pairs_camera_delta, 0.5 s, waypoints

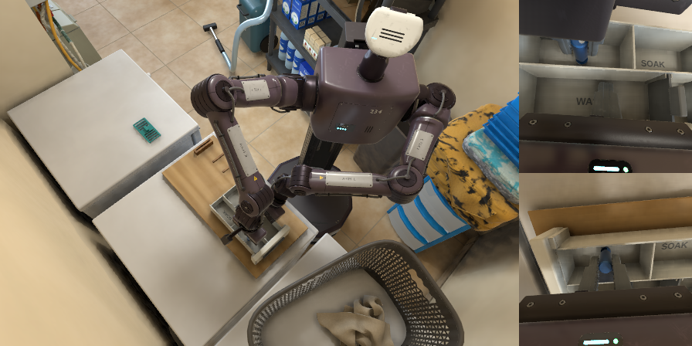R -34 211 1094, -3 44 90, -69 -66 30, 18. L -22 172 1151, -54 63 56, -63 -74 22, 0. Base. Camera 1149, 3 -44 -90

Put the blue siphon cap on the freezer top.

R: position x=-1 y=-1 z=-5 rotation rx=+0.0 ry=+0.1 rz=-0.1 grip=-18 | L: position x=+0 y=+5 z=+7 rotation rx=+0.5 ry=+0.5 rz=-0.1 | base forward=+0 left=+0 turn_left=+0.0
